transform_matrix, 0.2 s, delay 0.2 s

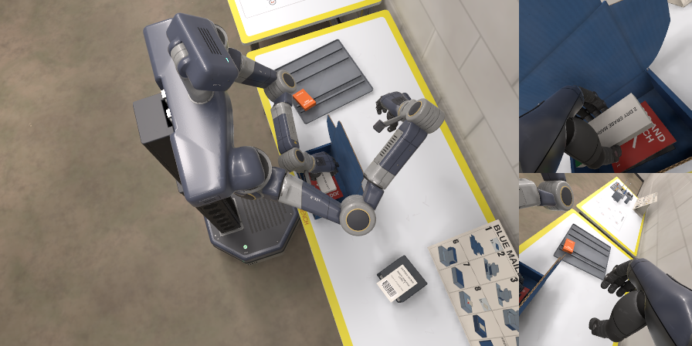R 525 -132 1216, 0 -2 -100, 0 100 -2, 49, tips 15 14 124, 21 77 125, 4 78 126, -12 79 122, -30 92 108. L 331 -152 930, -2 -2 -100, -100 -2 2, 50, tips 15 -14 124, 21 -79 125, 4 -79 125, -13 -79 122, -28 -83 109. Base. Camera 108 -586 2353, 0 34 -94, 95 -29 -10
right matrix: -1.000 0.003 0.001 0.525 0.003 1.000 -0.023 -0.132 -0.001 -0.023 -1.000 1.216; gripper: 0.049; thumb: 0.015 0.014 0.124; index: 0.021 0.077 0.125; middle: 0.004 0.078 0.126; ring: -0.012 0.079 0.122; little: -0.030 0.092 0.108
left matrix: 0.016 -1.000 -0.022 0.331 -1.000 -0.016 -0.017 -0.152 0.016 0.023 -1.000 0.930; gripper: 0.050; thumb: 0.015 -0.014 0.124; index: 0.021 -0.079 0.125; middle: 0.004 -0.079 0.125; ring: -0.013 -0.079 0.122; little: -0.028 -0.083 0.109
base: 0.000 0.000 0.000

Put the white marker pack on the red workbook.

right matrix: -1.000 0.003 0.002 0.525 0.003 1.000 -0.024 -0.133 -0.002 -0.024 -1.000 1.215; thumb: 0.015 0.013 0.124; index: 0.022 0.078 0.125; middle: 0.004 0.078 0.125; little: -0.031 0.094 0.107
left matrix: 0.017 -1.000 -0.021 0.337 -1.000 -0.017 -0.019 -0.152 0.019 0.021 -1.000 0.910; gripper: 0.035; thumb: 0.015 -0.028 0.122; index: 0.021 -0.071 0.124; middle: 0.004 -0.075 0.125; ring: -0.012 -0.076 0.122
